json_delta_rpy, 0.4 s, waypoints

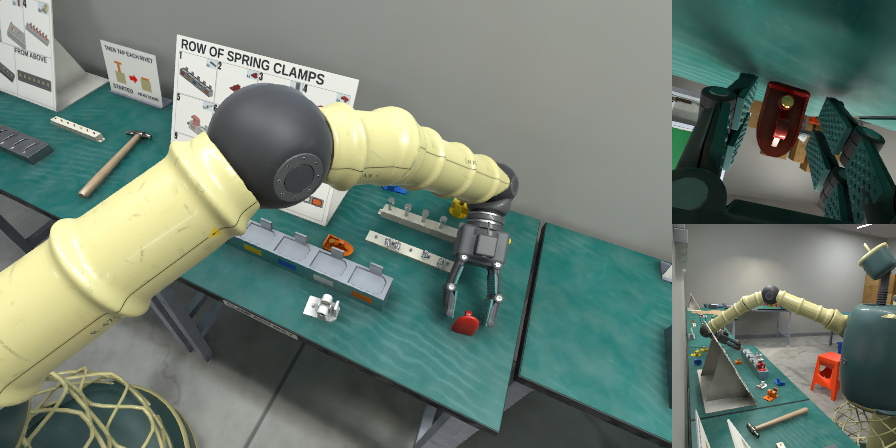R 762 -541 33, -78 -38 -50, 44 -90 0, 52. Base. Camera 377 -571 637, 48 42 -77, 67 -74 1

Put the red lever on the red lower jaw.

{"arm": {"position": {"x": -10.5, "y": -6.1, "z": 5.7}, "rotation": {"roll": 11.6, "pitch": -21.9, "yaw": -2.2}}}
